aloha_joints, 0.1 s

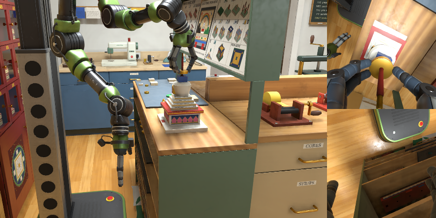R joints 45 -17 75 -32 -45 -103, 229 -388 744, 8 20 -98, 19 96 21, 126, tips 0 -88 137, 12 87 138, -12 87 138. L joints -57 39 62 -38 -91 -107, 475 -268 1094, -2 0 -100, 94 34 -2, 39, tips 0 29 145, 12 -27 146, -12 -27 146. Torso joints 816. Base. Camera 202 -1360 1277, 17 94 -30, 98 -18 1
[-0.996, 0.685, 1.078, -0.660, -1.588, -1.871, 0.31, 0.000, 0.029, 0.145, 0.012, -0.027, 0.146, -0.012, -0.027, 0.146, 0.783, -0.291, 1.316, -0.552, -0.792, -1.790, 1.00, 0.000, -0.088, 0.137, 0.012, 0.087, 0.138, -0.012, 0.087, 0.138, 0.816, 0.000, 0.000, 0.000]

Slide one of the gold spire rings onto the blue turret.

[-0.997, 0.681, 1.053, -0.660, -1.563, -1.850, 0.19, 0.000, 0.021, 0.143, 0.012, -0.021, 0.145, -0.012, -0.020, 0.145, 0.782, -0.291, 1.315, -0.554, -0.793, -1.788, 1.00, 0.000, -0.088, 0.137, 0.012, 0.087, 0.138, -0.012, 0.087, 0.138, 0.816, 0.000, 0.000, 0.000]
